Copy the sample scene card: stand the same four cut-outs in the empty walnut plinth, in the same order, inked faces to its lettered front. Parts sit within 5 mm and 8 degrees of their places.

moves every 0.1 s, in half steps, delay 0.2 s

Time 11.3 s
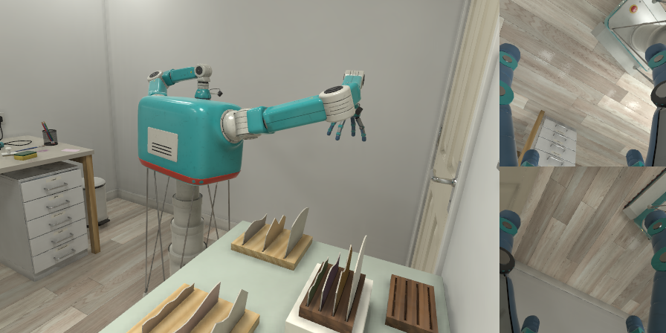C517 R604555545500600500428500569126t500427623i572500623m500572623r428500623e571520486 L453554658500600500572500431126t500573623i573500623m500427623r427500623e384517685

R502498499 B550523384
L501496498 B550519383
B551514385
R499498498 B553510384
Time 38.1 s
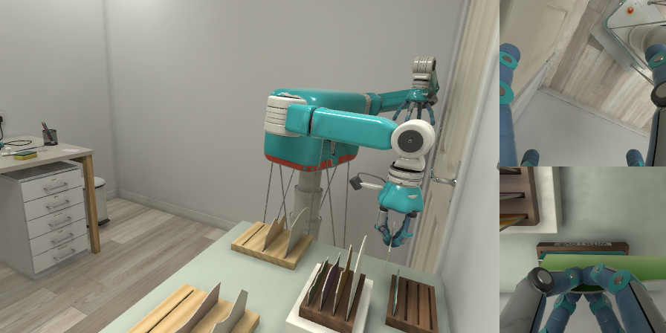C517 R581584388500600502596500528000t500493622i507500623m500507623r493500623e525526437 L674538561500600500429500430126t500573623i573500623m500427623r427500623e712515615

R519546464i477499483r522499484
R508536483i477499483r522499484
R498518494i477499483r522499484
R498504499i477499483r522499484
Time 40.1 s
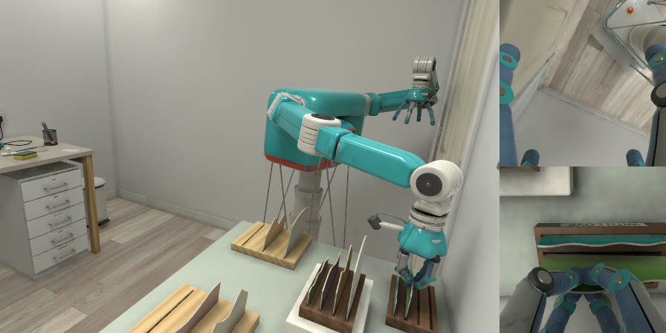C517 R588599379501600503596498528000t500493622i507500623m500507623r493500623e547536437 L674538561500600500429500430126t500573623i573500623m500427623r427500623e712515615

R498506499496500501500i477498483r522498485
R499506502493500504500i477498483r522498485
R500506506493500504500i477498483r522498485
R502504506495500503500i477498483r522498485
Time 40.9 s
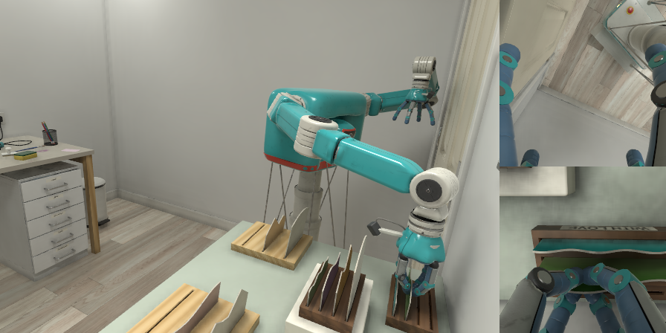C517 R588603379498600497596503528000t500493622i507500623m500507623r493500623e545538437 L674538561500600500429500430126t500573623i573500623m500427623r427500623e712515615

Ri477498483r522498485
Rt500508495i488499492m500488493r512499493
Rt500499500i499500500m500499500r501500500
R498498501t500499500i501500500m500501500r499500500
Rt500498500i502500500m500502500r498500500
R501498502t500497499i503500499m500503499r497500499
R501496502t500492499i509500499m500508499r491500499
R501482502t500490500i510500499m500510499r490500499
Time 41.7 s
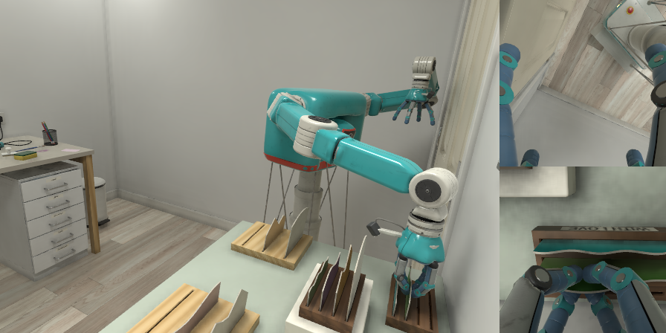C517 R588603379498600497596503528005t500491623i509500623m500509623r491500624e545538437 L674538562500600500429500430126t500573623i573500623m500427623r427500623e712515615

R501462502t500494501i508500500m500508500r492500500
R494436500i503500501m500504501r497500501
R483414498498500501500m500501501
R470400496496500501500
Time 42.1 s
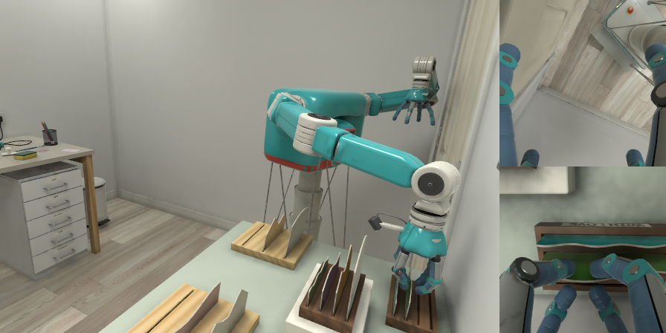C517 R588598379498600497596503528023t500482623i518500622m500518622r482500622e545536437 L674538561500600500429500430126t500573623i573500623m500427623r427500623e712515615

R455398493497500503500
R445400488497500503500
R439402487495500503500
R428410486495500503500
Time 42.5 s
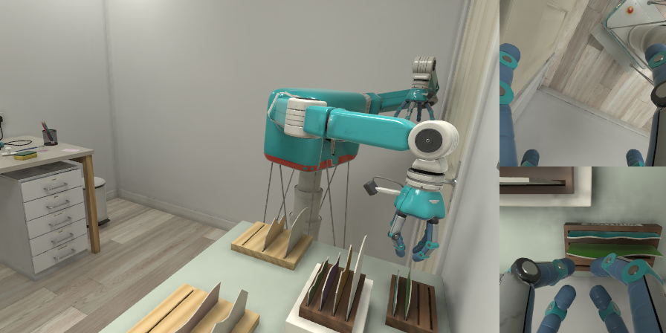C517 R581578377497600495596505528024t500482623i518500623m500518623r482500623e538526436 L674538561500600500429500430126t500573623i573500623m500427623r427500623e712515615

R413424486495500503500
R403448484493500504500t500497500i503500500m500503500r497500500
R396476482493500504500
R392502481493500504500
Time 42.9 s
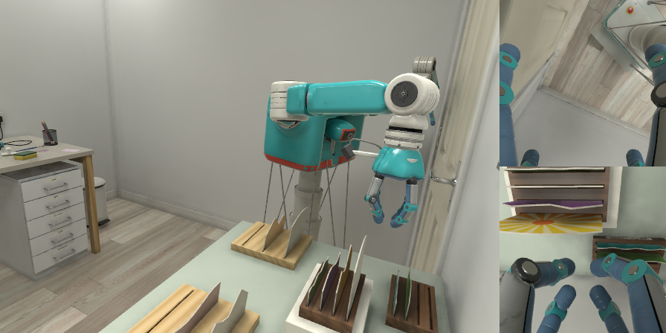C517 R565561374494599490596508528024t500482623i518500623m500518623r482500623e527518437 L674538562500600500429500430126t500573623i573500623m500427623r427500623e712515615

R392520481495500503500
R395530485495500503500
R395536485494500502500
R395538485494498502500
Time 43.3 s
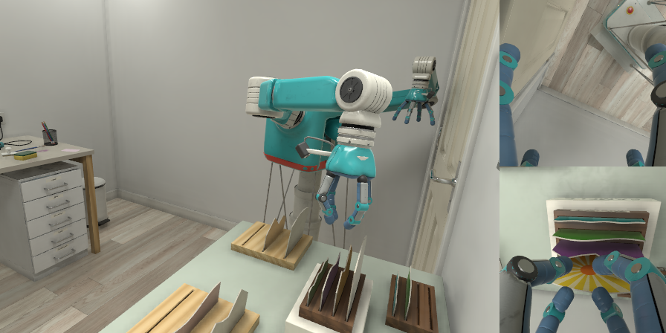C517 R542563370492599486595512528029t500479623i521500623m500521623r479500623e513516441 L674538561500600500429500430126t500573623i573500623m500427623r427500623e712515615

R395538485495500503500
R399538487495500503500
R402538491495500503500
R419534492
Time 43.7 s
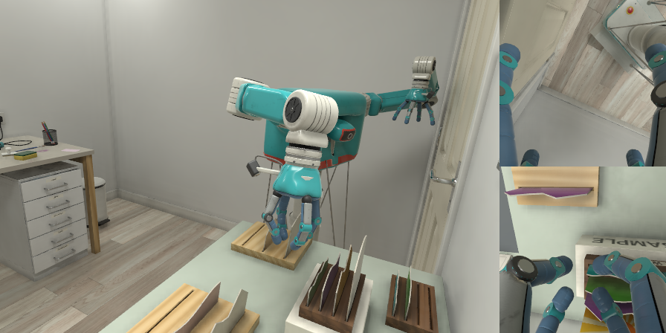C517 R522570367490598482595515527029t500479623i521500623m500521623r479500623e502518444 L674538562500600500429500430126t500573623i573500623m500427623r427500623e712515615

R445528494496500501500
R472520497496500501500
R490508501
hold
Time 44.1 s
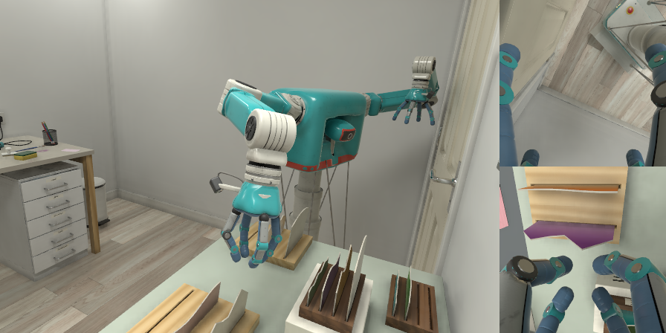C517 R505579364489597479595517527029t500479623i521500623m500521623r479500623e497520447 L674538561500600500429500430126t500573623i573500623m500427623r427500623e712515615

R498496501
hold
hold
R500514500
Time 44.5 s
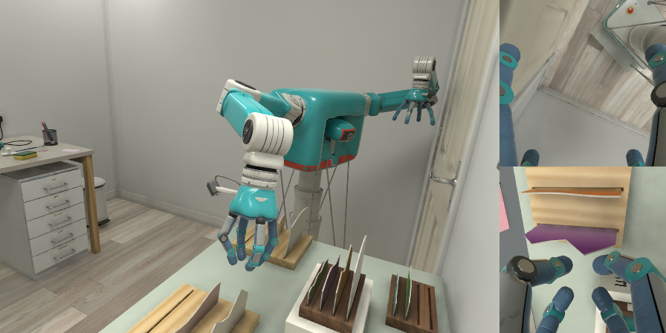C517 R504580364488597478595517527029t500479623i521500623m500521623r479500623e497520447 L674538562500600500429500430126t500573623i573500623m500427623r427500623e712515615

R498532499
R493552496
R489562490
R490556492
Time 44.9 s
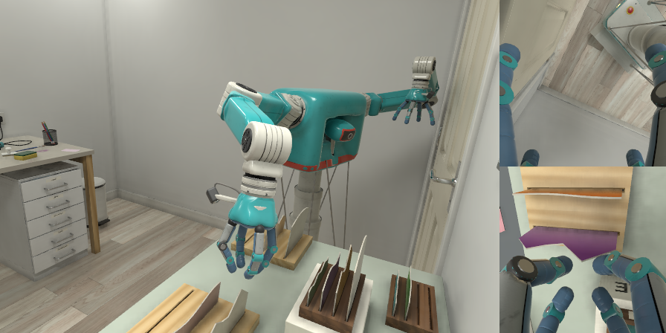C517 R504585364488597478595517527029t500479623i521500623m500521623r479500623e497522447 L674538562500600500429500430126t500573623i573500623m500427623r427500623e712515615

R492540494t500504500i496500500m500496500r505500500
R493518498t500505500i495500500m500495500
R494504502t500505500i495500500m500495500r505500500
Rt500505500i495500500m500495500r506500500
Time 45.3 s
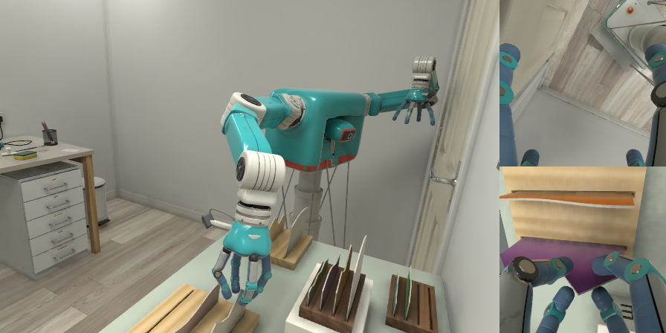C517 R502596362488597478595517527026t500481623i520500623m500520623r481500623e500528445 L674538561500600500429500430126t500573623i573500623m500427623r427500623e712515615

R495496503t500505500i495500500m500495500r506500500
R493496504t500505500i495500500m500495500r506500500
R493494504t500505500i494500500m500494500r506500500
R495494503t500505500i494500500m500494500r506500500
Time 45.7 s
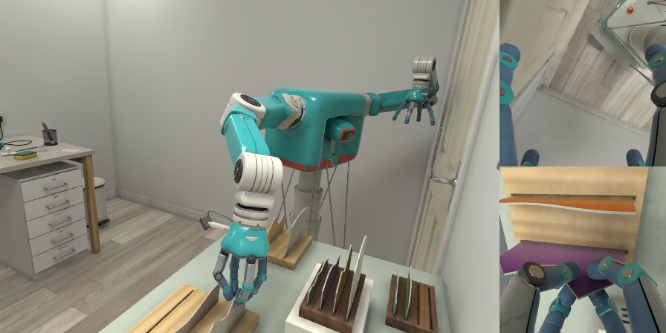C517 R501596363488597478595518527014t500487623i514500623m500514623r487500624e500529445 L674538561500600500429500430126t500573623i573500623m500427623r427500623e712515615

Rt500505500i494500499m500494499r506500499
Rt500500499i494500500m500494500r502500499
R498494501t500504497i493500496m500493496r508500495
R498480501t500511493i484500490m500484490r518500489
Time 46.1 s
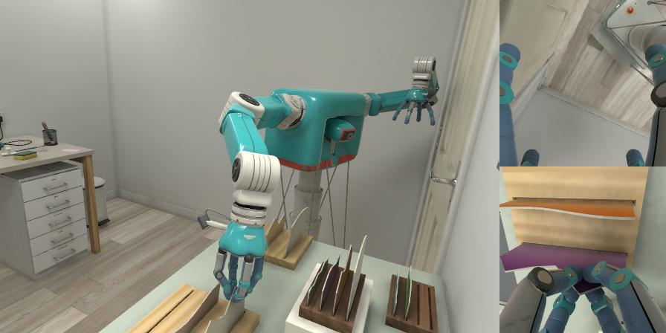C517 R500596363488597478595517527005t500491624i509500624m500509624r491500625e499528445 L674538562500600500429500430126t500573623i573500623m500427623r427500623e712515615

R498462501t500517490i477500483m500477483r525500483
R500454500t500516490i477500483m500477483r525500483
R501458502
R498474501
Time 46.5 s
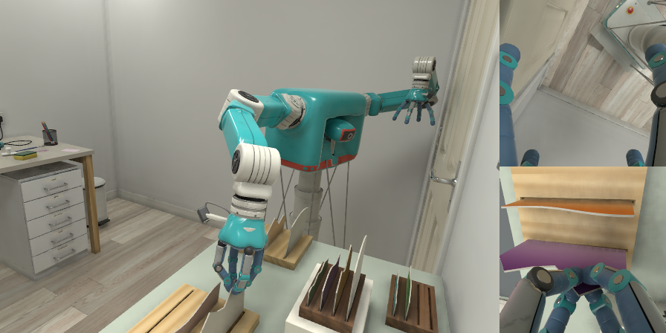C517 R500593363488597478595517527001t500493622i507500623m500507623r493500623e498526445 L674538561500600500429500430126t500573623i573500623m500427623r427500623e712515615

R498488501
hold
hold
hold
R496476501
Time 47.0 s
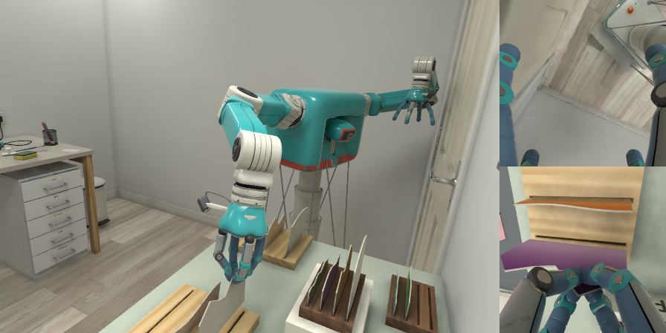C517 R500587363488597478595517527001t500493622i507500623m500507623r493500623e498524446 L674538561500600500429500430126t500573623i573500623m500427623r427500623e712515615

R497450503
R499422504
R501402504
R501390502
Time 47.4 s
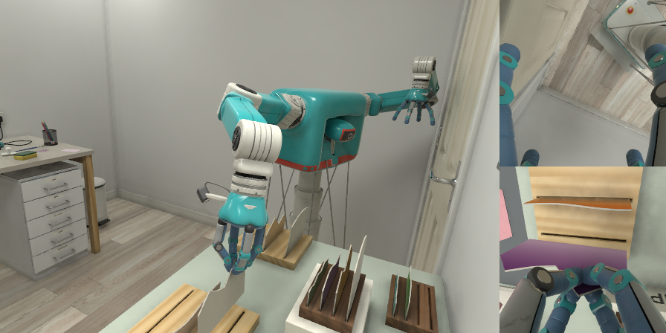C517 R500581363488597478595518527001t500493622i507500623m500507623r493500623e497522446 L674538561500600500429500430126t500573623i573500623m500427623r427500623e712515615

R502386501
R519388507
R541398516
R570426521498500501500
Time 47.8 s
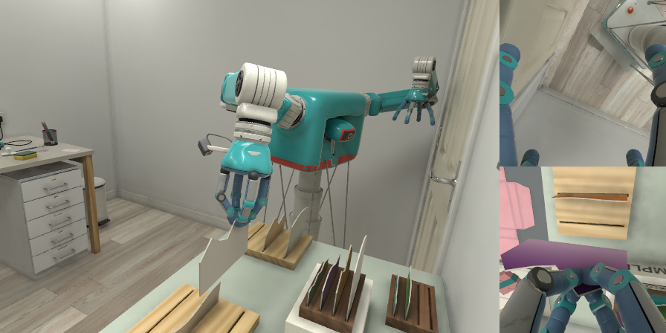C517 R500558364488597478595517527000t500493622i507500623m500507623r493500623e498515447 L674538561500600500429500430126t500573623i573500623m500427623r427500623e712515615

R591458523e507480502
R603484529498500501500
R606496532498500501500
R605500530498500501500
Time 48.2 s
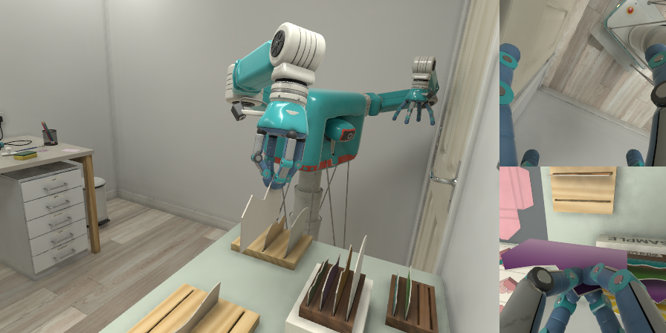C517 R516545368488597477595518527000t500493622i507500623m500507623r493500623e500510447 L674538562500600500429500430126t500573623i573500623m500427623r427500623e712515615

R607502528498500499500
R607502528498500499500
R606502532498498501500
R608500531498498501500
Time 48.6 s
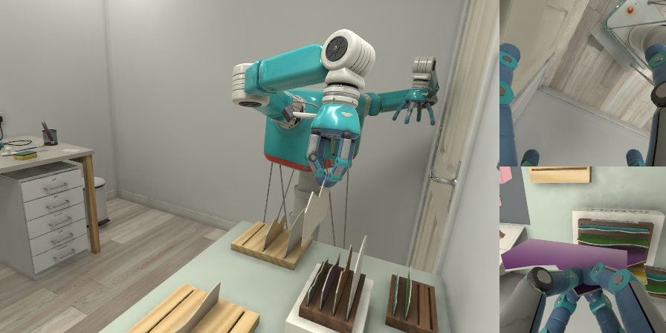C517 R537546373488596475595519526000t500493622i507500623m500507623r493500623e504510445 L674538562500600500429500430126t500573623i573500623m500427623r427500623e712515615

R608500531498500499500
R610500531498500499500i477499483r523499483
R610500531498500499500
R610500531496500501500i477499483r523499483
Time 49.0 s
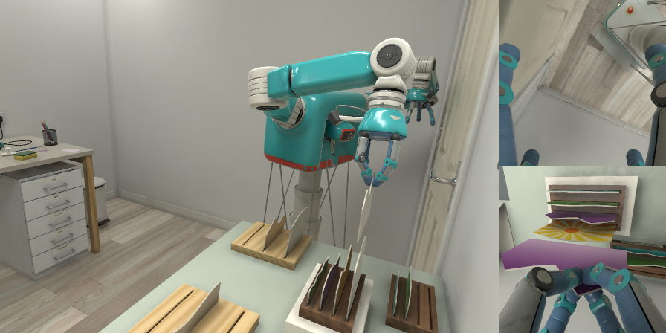C517 R563547380488596473595519526000t500493622i507500623m500507623r493500623e514511441 L674538561500600500429500430126t500573623i573500623m500427623r427500623e712515615

R607504530i477499484r523499484
R603520529498500501500i477499484r523499484e575506495
R594542527498500499500i477499484r523499484
R566568522i477499483r523499484
